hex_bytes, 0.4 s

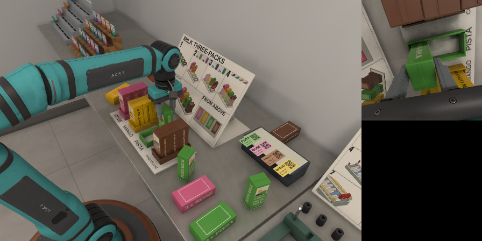R -53 586 739, -1 100 0, -83 -1 -56, 44. Base. Camera 694, 0 64 77, 100 0 0

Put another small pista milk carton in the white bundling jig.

7FD8027B980080080066A800800800
